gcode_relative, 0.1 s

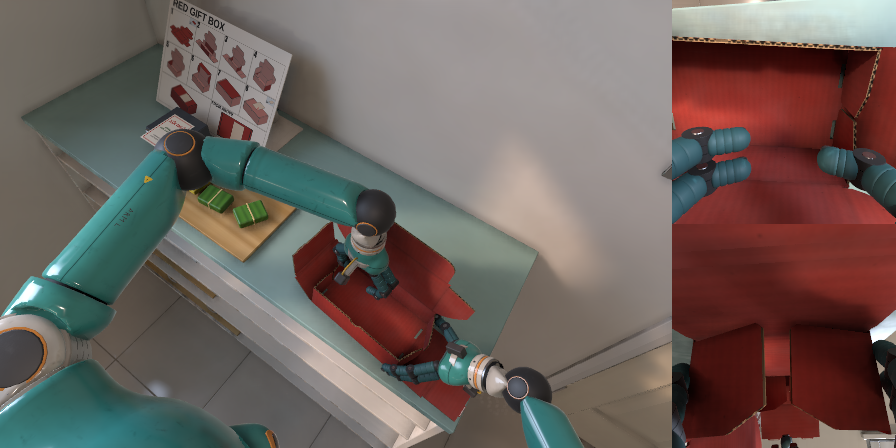R 489 -125 851, 7 77 -63, -100 10 0, 126, tips 0 -77 145, 12 72 146, -12 79 143. L 510 25 920, 4 -3 -100, 9 100 -2, 44, tips 0 31 129, 12 -30 131, -12 -30 131. Base. Camera 158 -110 1645, 49 29 -82, 59 -80 7

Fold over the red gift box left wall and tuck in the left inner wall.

T1 G91 G1 X0.0 Y0.0 Z0.0 A0.0 B0.0 C0.0 S120.6
T1 M100 (thumb) 0.0 2.8 1.1
T1 M100 (index) 0.0 -4.0 1.0
T1 M100 (middle) 0.0 -2.9 1.4
T2 G91 G1 X2.6 Y19.1 Z13.4 A-2.8 B0.2 C0.0 S45.9
